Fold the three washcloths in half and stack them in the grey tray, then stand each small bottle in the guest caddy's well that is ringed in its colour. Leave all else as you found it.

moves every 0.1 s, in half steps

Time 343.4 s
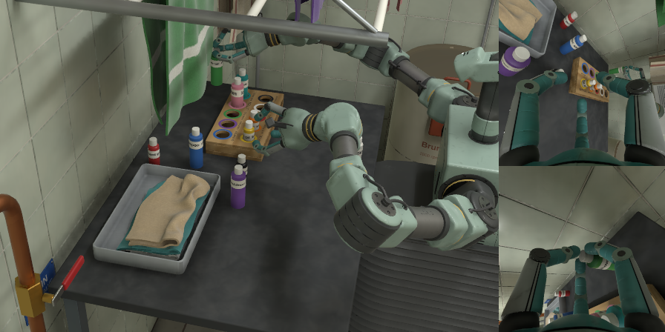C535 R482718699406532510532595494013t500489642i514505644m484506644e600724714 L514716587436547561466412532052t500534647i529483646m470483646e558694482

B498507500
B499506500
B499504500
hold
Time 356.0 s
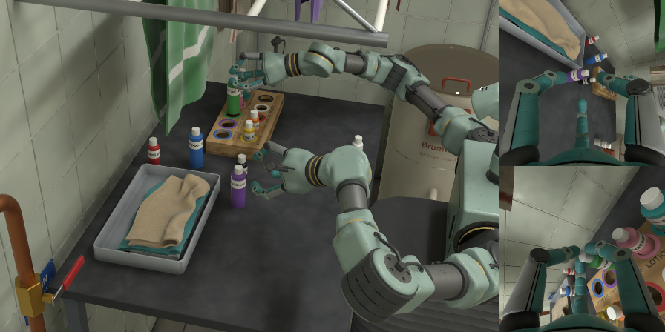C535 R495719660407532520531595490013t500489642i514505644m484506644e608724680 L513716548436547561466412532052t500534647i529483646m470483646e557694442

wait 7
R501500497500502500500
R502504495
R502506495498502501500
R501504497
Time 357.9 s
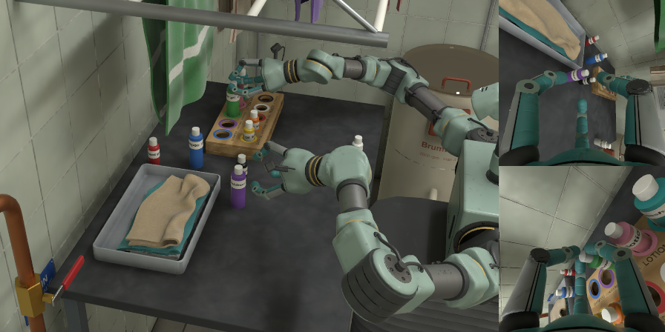C535 R495723660408532521530595488013t500489642i514505644m484506644e608726680 L513716548436547561466412532052t500534647i529483646m470483646e557694442

R502510499
R502508499
R502510499
R502510499
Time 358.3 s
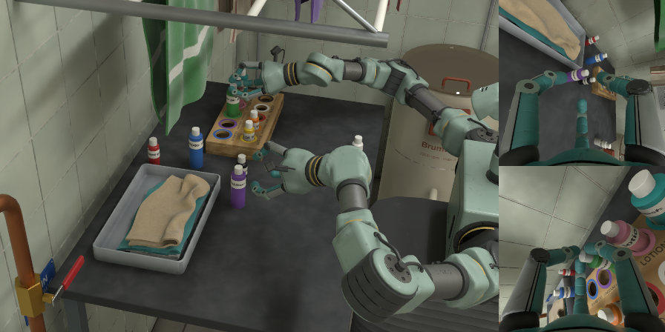C535 R495725660408532521530595488013t500489642i514505644m484506644e608727680 L514716548436547561466412532052t500534647i529483646m470483646e557694442

R504510498
R504508498
hold
R502502499
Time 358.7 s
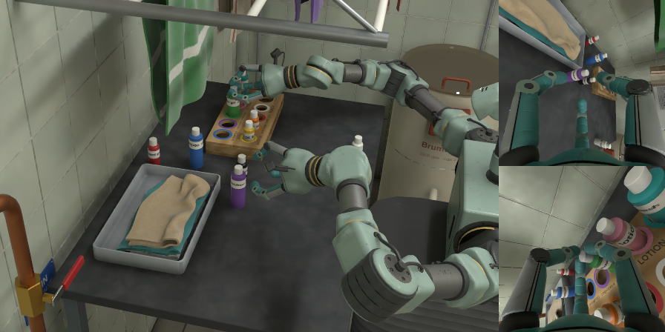C535 R495727660408532521530595488013t500489642i514505644m484506644e609728680 L514716548436547561466412532052t500534647i529483646m470483646e557694442

hold
hold
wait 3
Rm509498497
hold
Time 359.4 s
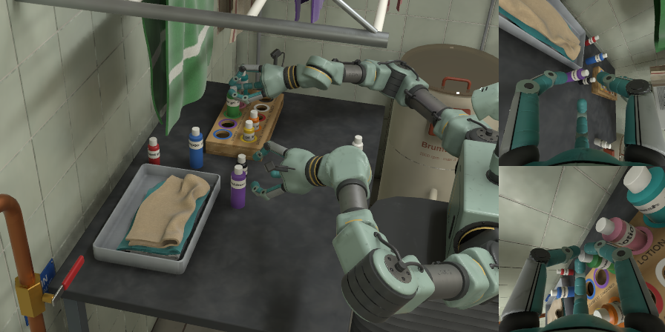C535 R495727660408532521530595488013t500489642i514505644m484505644e609729680 L514716548436547561466412532052t500534647i529483646m470483646e557694442

R502498499
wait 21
R502494499
R502492499t500497501i495501498m506500498
R502490499t500492503i501504501m500504501
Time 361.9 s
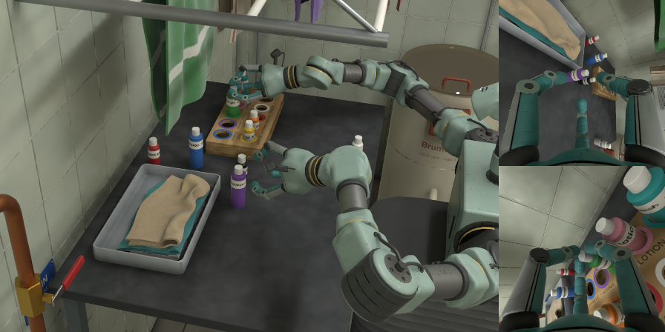C535 R495727660408532521530595488014t500487643i515505644m484505644e609729680 L513716548436547561466412532052t500534647i529483646m470483646e557694442

R502488499t500488504i506507502m495507502
R502486499t500488503i508508502m492508502
R504486498t500493502
R506484499t500495501i505504501m495503501
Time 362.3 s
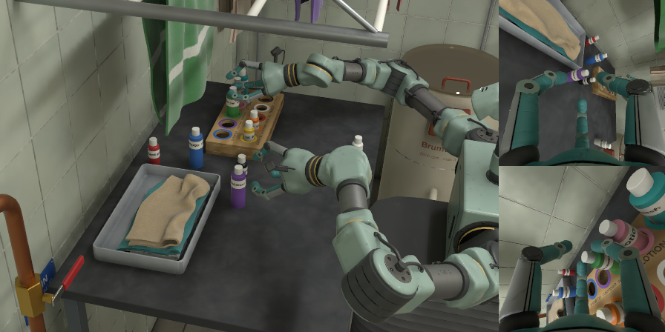C535 R495725660408532521530595488036t500474647i523513647m477513647e608728680 L514716548436547561466412532052t500534647i529483646m470483646e557694442

R510482497t500497500
R512482496
R515480494t500498500i502501500m499501500
R524476494
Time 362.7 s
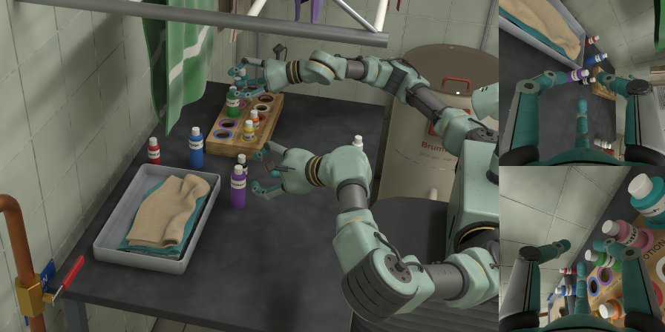C535 R497723660408532521530595488041t500471647i525514647m476514647e609727680 L514716548436547561466412532052t500534647i529483646m470483646e557694442

R536472494500498500500m498501500
R547472495502492499500t500499500e534484513
R558478498503488496500t500499500i501501500
R564484504504484495500t500499500
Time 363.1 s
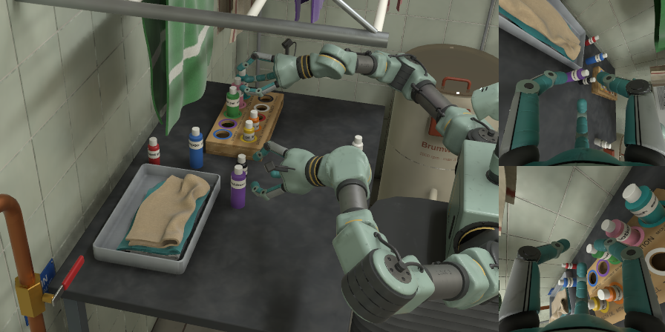C535 R504719659407533518531594490044t500470647i526515647m474515647e614724682 L514716548436547561466412532052t500534647i529483646m470483646e557694442

R566490508504484495500t500498500i501501500m499501500
R567492509505484497500
R567494511504484495500i501500500m499501500
R567494514503486496500i501500500
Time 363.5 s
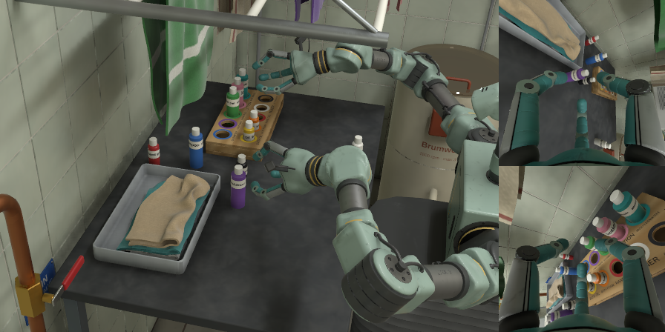C535 R515719661407534511534594495046t500469647i527516647m473516647e625725686 L514716548436547561466412532052t500534647i529483646m470483646e557694442

R566496517502486495500t500499500i502501500m499500500
R566496517500488496500
R564498518500488496500t500498500m498501500
R565498519500488496500t500499500
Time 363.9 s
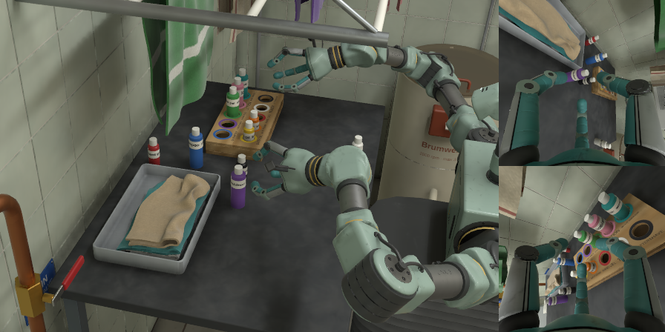C535 R525719663407537505536593498050t500467647i528516647m472516647e636726688 L514716548436547561466412532052t500534647i529483646m470483646e557694442

R563498520500488496500t500499500i501500500
R560500522500490496500
R554498521501490497500
R544500517501492497500
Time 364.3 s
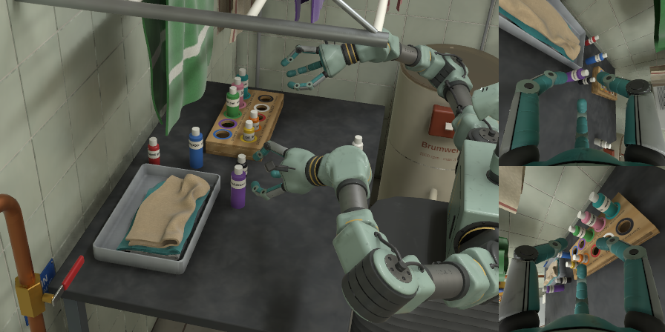C535 R534719667408539499539592500051t500467647i529516647m471517647e646727689 L514716548436547561466412532052t500534647i529483646m470483646e557694442

R534500513499494498500
hold
hold
hold
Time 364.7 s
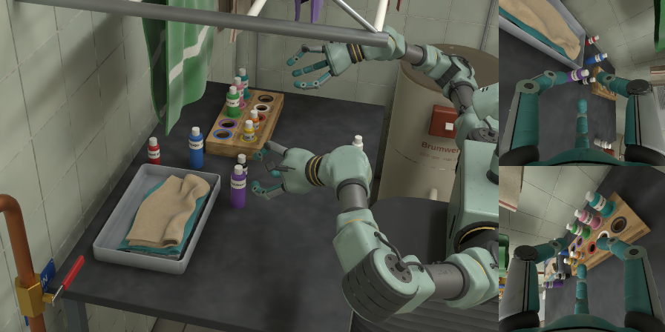C535 R537720668408539497539592501051t500467647i529516647m471517647e651728689 L514716548436547561466412532052t500534647i529483646m470483646e557694442

hold
L497500504
L495502512501502502500
L489504522504506503500
L483508532505508504500
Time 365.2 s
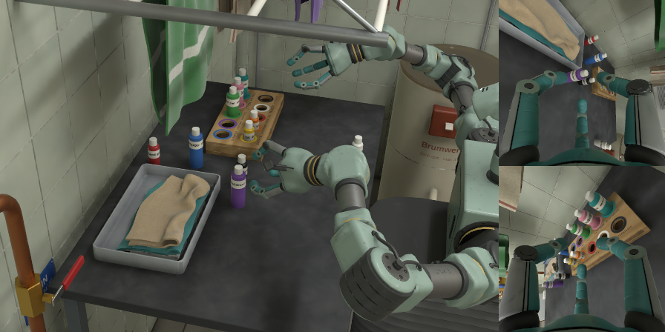C535 R537720668408539497539592500051t500467647i529516647m471517647e651728689 L513717549436546561466411532052t500534647i529483646m470483646e556694443

L479510541505510504500
L477512546506510506500
L477512549507512505500
L475512550508512507500
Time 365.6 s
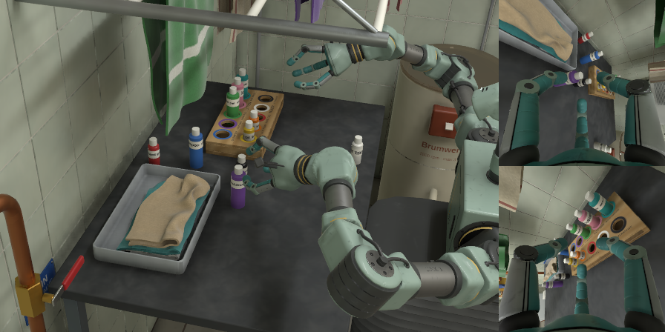C535 R537720668408539497539592500051t500467647i529516647m471517647e651728689 L509719557438543566471410531052t500534647i529483646m470483646e551697448

L476512547507512505500
L476512545506510506500
L481508536505508504500e479514528
L487506526505506504500
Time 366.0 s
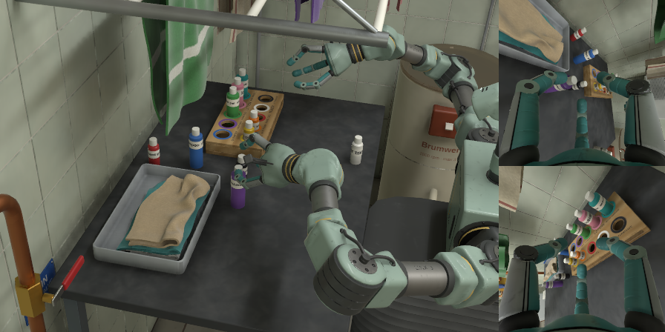C535 R537720668408539497539592500051t500467647i529516647m471517647e651728689 L505721564441539571475408530052t500534647i529483646m470483646e547701453

L494502515
hold
hold
hold
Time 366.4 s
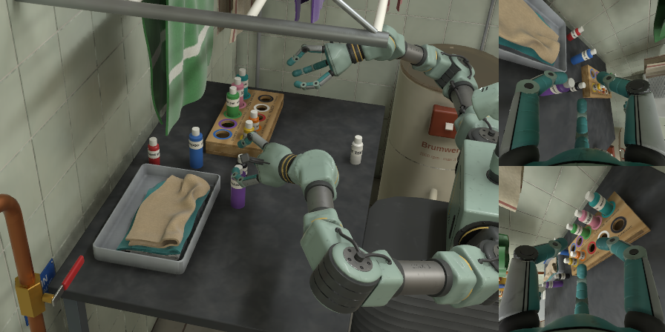C535 R537720668408539497539592500051t500467647i529516647m471517647e651728689 L504721566442537572477407529052t500534647i529483646m470483646e546702454

hold
L498500501
L497504504
L493510508
L491514512
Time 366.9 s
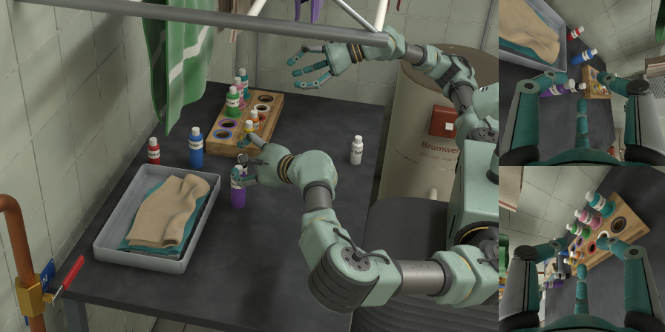C535 R537720668408539497539592500051t500467647i529516647m471517647e651728689 L503723567442537572477407529052t500534647i529483646m470483646e545702455

L488520516
L486524517
L488526516498500501500
L489524513
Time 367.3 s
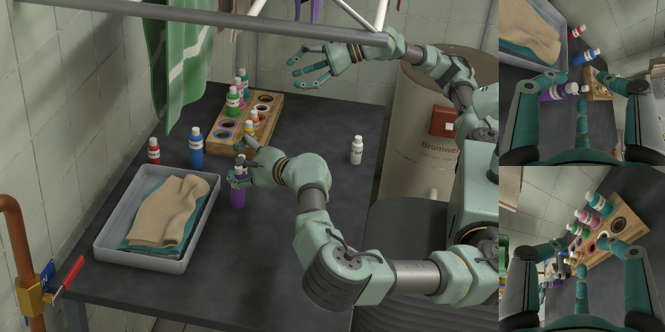C535 R537720668408539497539592500051t500467647i529516647m471517647e651728689 L501727570442537572477407529052t500534647i529483646m470483646e543705457

L491522509
L495516507500500500500
hold
hold
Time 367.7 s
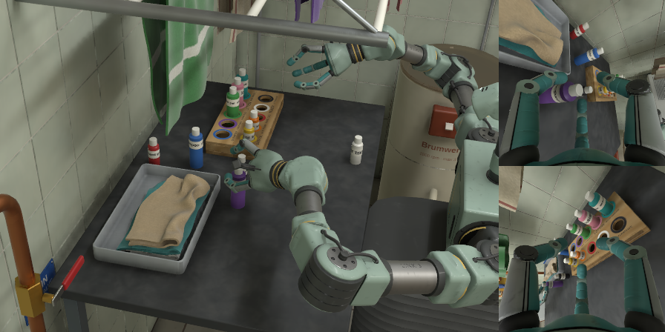C535 R537720668408539497539592500051t500467647i529516647m471517647e651728689 L500729572442538572477407530052t500534647i529483646m470483646e541707459

hold
L501498497
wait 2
L500496496t500498500i499501500m501501500
L502494495t500495499i495503499m505503499
Lt500496500i497501500m502501500
Lt500495500i496502500m504502500
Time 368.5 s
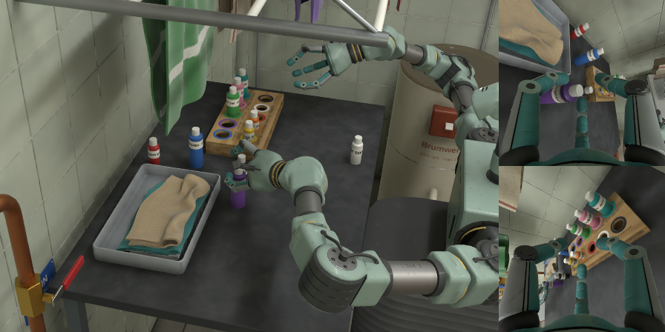C535 R537720668408539497539592500051t500467647i529516647m471517647e651728689 L500729571442538572477407530045t500530646i526485646m473485646e541707459

Lt500496500i497502500
Li497502500m504502500
Li499501500m501501500
Lt500495498i495503498m506503498
Lt500499500i499501500m501501500
Lt500496499i495503499m505503499
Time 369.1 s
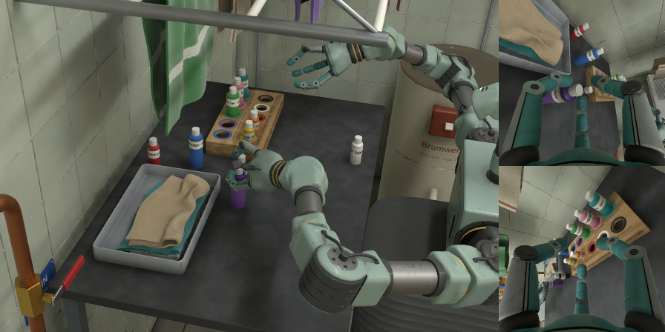C535 R537720668408539497539592500051t500467647i529516647m471517647e651728689 L500729571442538572477407530033t500524646i521488646m479488646e541707459

Lt500501501i501499501m499500501
Lt500498499i497501499m503502499
Lt500500501i500500501m501500501
Lt500498500i498502500m503501500
Lt500495499i494504498m506504498
Lt500499500i499500500m501501500
Lt500497499i496502499m504502499
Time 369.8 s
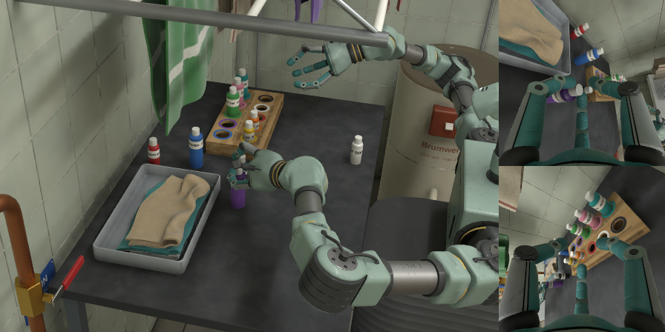C535 R537720668408539497539592500051t500467647i529516647m471517647e651728689 L500729571442538572477407530024t500520646i517490645m483490645e541707459

Lt500501501i501499501m499499501
Lt500497499i497502499m504502499
Lt500494498i492504497m508504497
Lt500493497i490506495m510505495
Lt500494497i490505495m510505495
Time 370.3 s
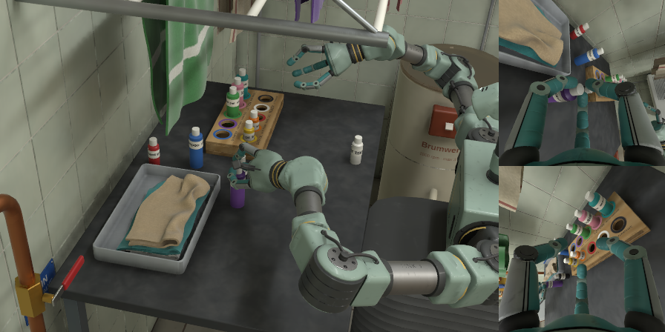C535 R537720668408539497539592500051t500467647i529516647m471517647e651728689 L500729571442538572477407530015t500514643i515493645m485493645e541707459

Lt500496499i490504496
Lt500498500
hold
hold
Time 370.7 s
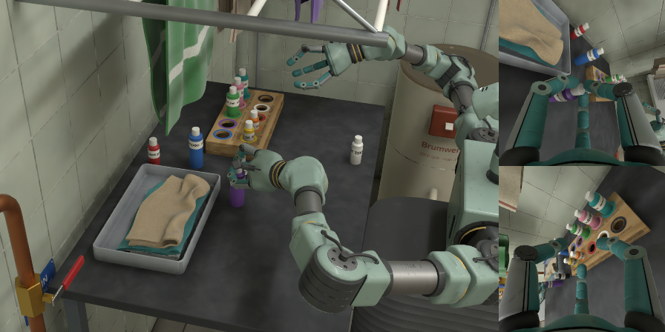C535 R537720668408539497539592500051t500467647i529516647m471517647e651728689 L500729571442538572477407530013t500511643i515494645m485494644e541707459

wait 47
L501490497
L501482497499500498500
L498468501e507472505
L497458506498500496500
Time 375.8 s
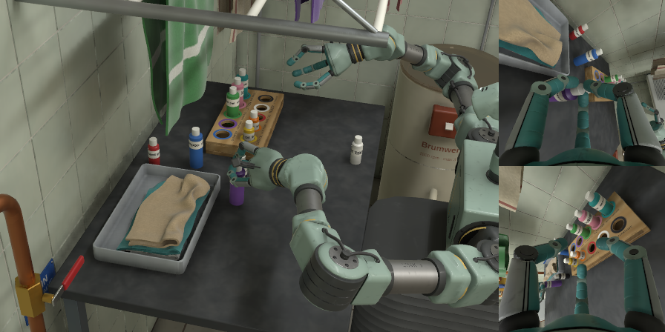C535 R537720668408539497539592500051t500467647i529516647m471517647e651728689 L500727571442538572476408530013t500511643i515495645m485494644e542705459

L486450517
L477448529
L467452540
L463460550
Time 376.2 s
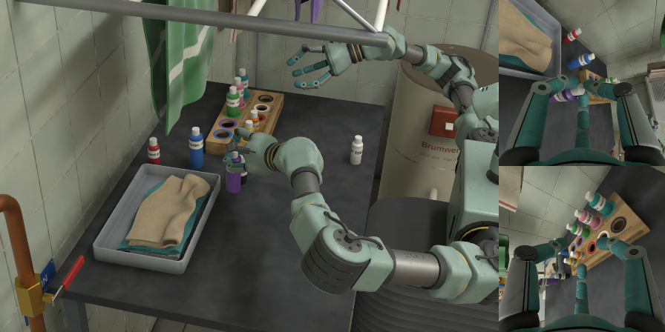C535 R537720668408539497539592500051t500467647i529516647m471517647e651728689 L497720575443540572475408531013t500511643i515495645m485494644e542699464

L462472557
L465482562i491502496
L470490566
L475494568e486496576
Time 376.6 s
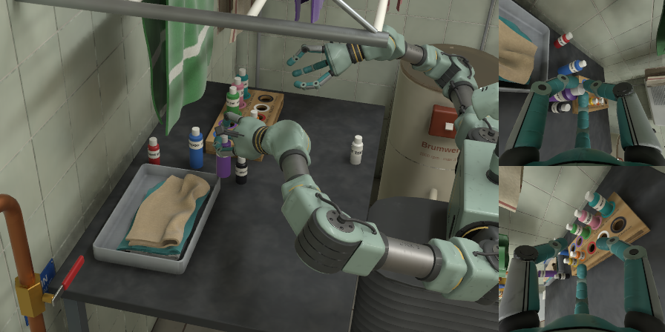C535 R537720668408539497539592500051t500467647i529516647m471517647e651728689 L491717585443540572475408531013t500511643i515495645m485494644e540698474

L479496570
L484498570
L487498573
L493498575
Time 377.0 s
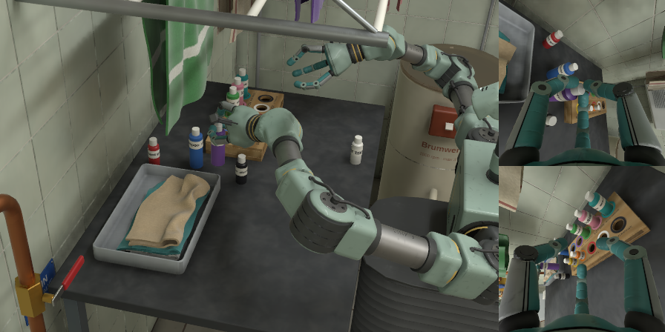C535 R537720668408539497539592500051t500467647i529516647m471517647e651728689 L487717597443540572475408531013t500511643i515495645m485494644e538697486

L497496574
L502498574
L506498574501498502500
L509500575e508500582
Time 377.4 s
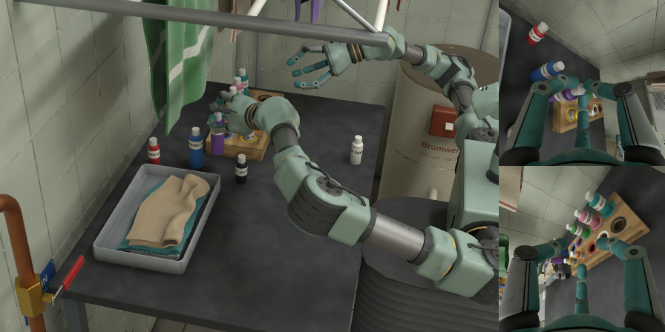C535 R537720668408539497539592500051t500467647i529516647m471517647e651728689 L487717609443540572475408531013t500511643i515495645m485494644e538698498

L510500574
L512500573500498500500
L512500573
L513500575500498500500
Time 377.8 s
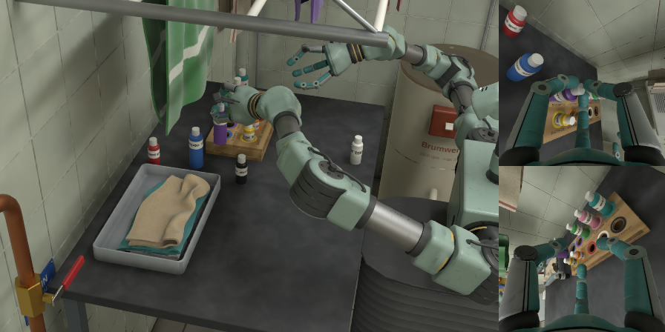C535 R537720668408539497539592500051t500467647i529516647m471517647e651728689 L488718621442540571475408531013t500511643i515495645m485494644e540698511

L513500575
L515500574501498502500
L515500574
L516500571
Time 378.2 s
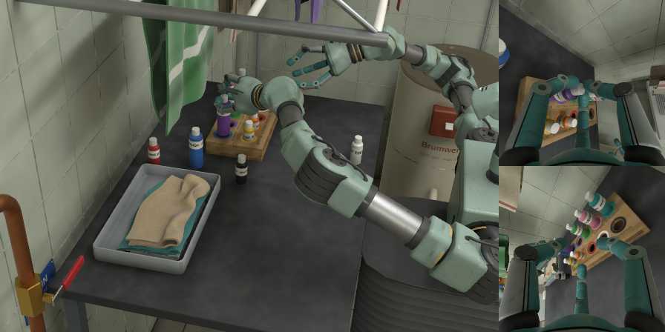C535 R537720668408539497539592500051t500467647i529516647m471517647e651728689 L490718634441540571475408531013t500511643i515495645m485494644e543699524

L515500565500498500500
L513498557
L510498544
L508498532501498502500
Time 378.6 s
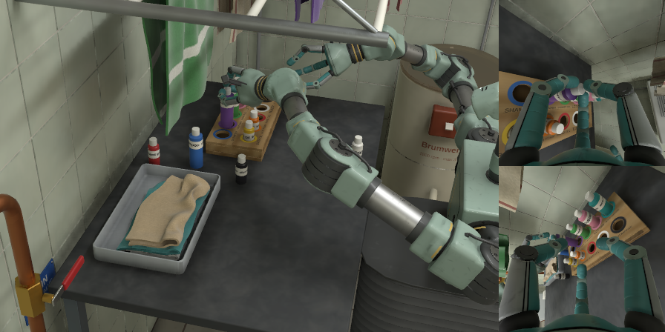C535 R537720668408539497539592500051t500467647i529516647m471517647e651728689 L492719644441540570474408531013t500511643i515495645m485494644e547702535

L508498519
hold
hold
hold
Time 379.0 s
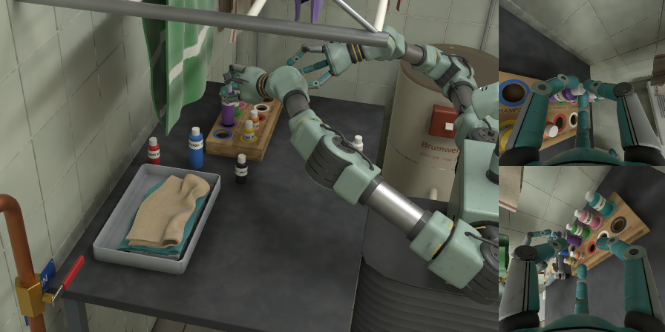C535 R537720668408539497539592500051t500467647i529516647m471517647e651728689 L492719646440539570475408530013t500511643i515495645m485494644e549702538

hold
L503496496
hold
L502494495
L502494495
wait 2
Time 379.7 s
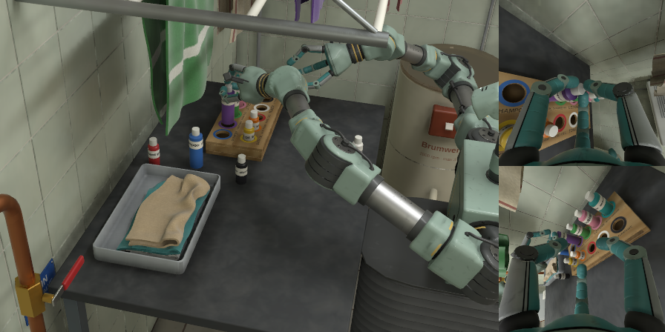C535 R537720668408539497539592500051t500467647i529516647m471517647e651728689 L492718646440539570475408530013t500511643i515495645m485494644e549702538

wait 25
L503498496
L503502496502500499500
L503506496
L501506497
L501506497
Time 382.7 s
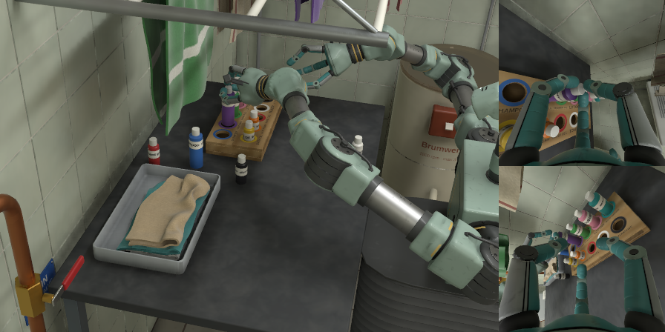C535 R537720668408539497539592500051t500467647i529516647m471517647e651728689 L492720646440539570474408530013t500511643i515495645m485494644e548703537

L503504496
L503506496
L502508495
L503510496
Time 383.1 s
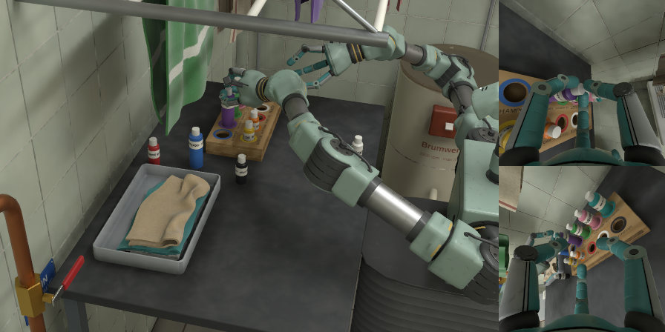C535 R537720668408539497539592500051t500467647i529516647m471517647e651728689 L492721646440539570474408530013t500511643i515495645m485494644e548703537

L503512496
L503512496
L501512497
L501512497
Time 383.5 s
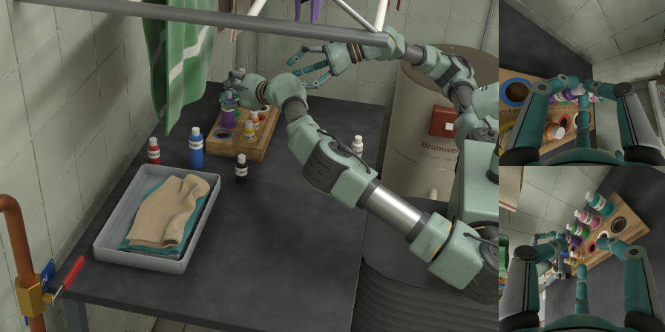C535 R537720668408539497539592500051t500467647i529516647m471517647e651728689 L492723646440539570474408530013t500511643i515495645m485494644e547704537

L504510498
L504510498
L503508496
L503508496
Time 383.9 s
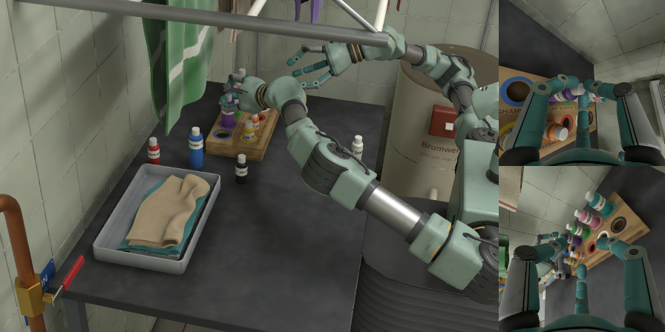C535 R537720668408539497539592500051t500467647i529516647m471517647e651728689 L492726646440539570474408530013t500511643i515495645m485494644e547706537

L503508496
hold
L503504496
hold
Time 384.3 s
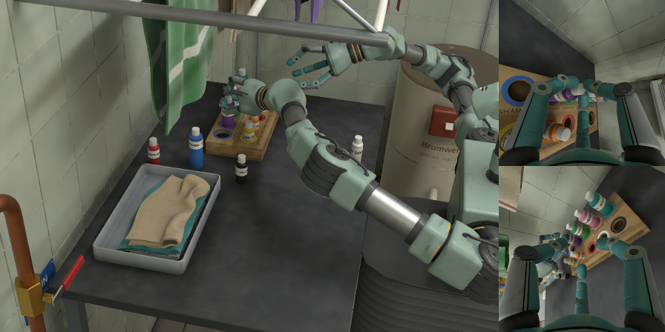C535 R537720668408539497539592500051t500467647i529516647m471517647e651728689 L492727646440539570474408530013t500511643i515495645m485494644e546706537

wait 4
L502500499
hold
hold
hold
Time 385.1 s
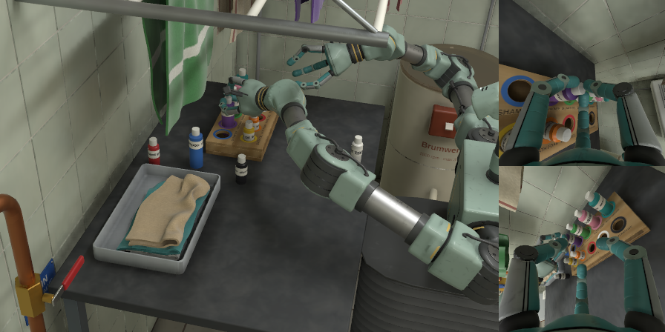C535 R537720668408539497539592500051t500467647i529516647m471517647e651728689 L492727646440539570474408530012t500511643i515496644m485495644e546707537

L503498496
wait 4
L503494496i491501496
L503492496t500502501i493500498m507500498
L503490496t500508502i500496500m500496500
L501488497t500511503i505494502m496494502
L501488497t500514503i509491502m491492502
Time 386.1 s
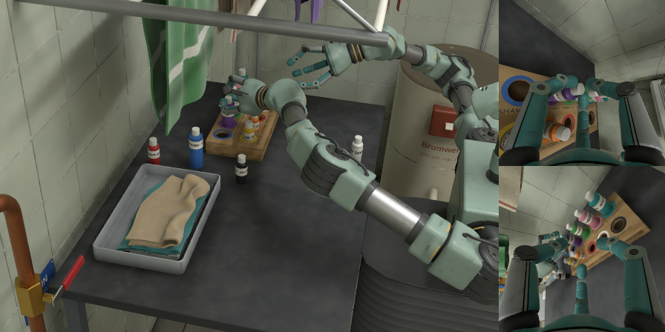C535 R537720668408539497539592500051t500467647i529516647m471517647e651728689 L492727646440539570474408530020t500518645i517493645m484492645e546706536

L504488498t500507502i507493502m493493502
L504486495t500507501i506495501m493495501
L506484494i503498500
L507484492m498499500
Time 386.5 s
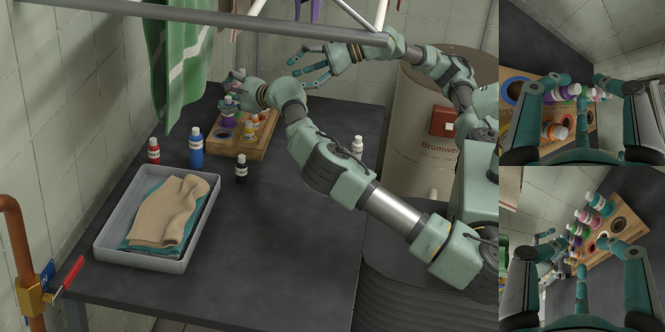C535 R537720668408539497539592500051t500467647i529516647m471517647e651728689 L492725646440539570474408530041t500528647i524486647m475485647e547705536

L508482489
L509478488
L510474485
L513474486
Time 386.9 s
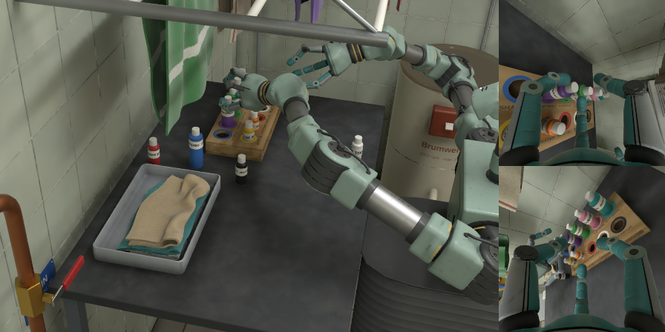C535 R537720668408539497539592500051t500467647i529516647m471517647e651728689 L493722645440539570474408530042t500529647i525485647m475485647e547703535

L510478485
L508484489
hold
hold
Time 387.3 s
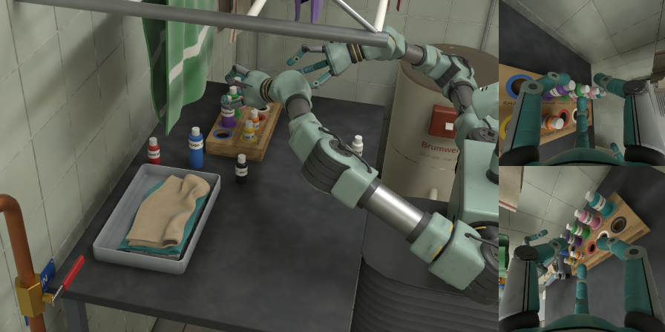C535 R537720668408539497539592500051t500467647i529516647m471517647e651728689 L495720643440539570474408529042t500529647i525485647m475485647e547701533

hold
L501496490
L499496482502498499500t500501500i501500500m499500500
L498496467
L497496452503498501500t500502500i502499500m498499500e484488458
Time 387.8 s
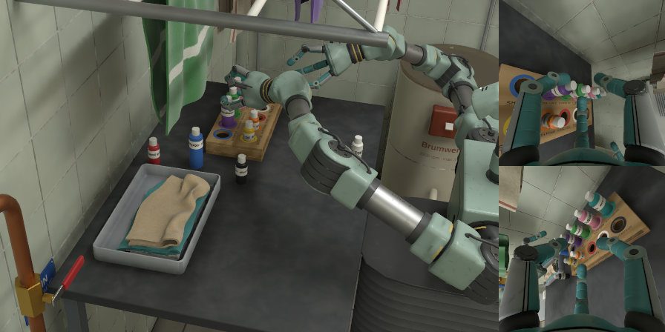C535 R537720668408539497539592500051t500467647i529516647m471517647e651728689 L494720641440539570474408529043t500530647i526485647m474485647e546701531

L493496440t500501500
L491496432502498504500t500502500
L487496430502498504500t500501500i501499500
L482498430502498504500t500501500i501499500m499499500
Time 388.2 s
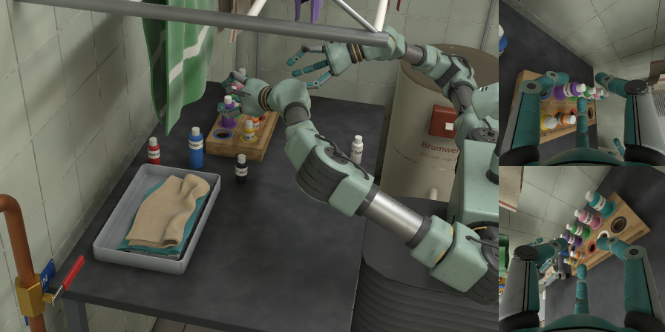C535 R537720668408539497539592500051t500467647i529516647m471517647e651728689 L493719632439537569475407528047t500532647i527485647m473484647e542698521

L476498431504498503500t500501500i501499500
L473500433i501499500m499499500
L471502434503496501500t500501500
L469502435501496502500t500501500i501499500m498499500
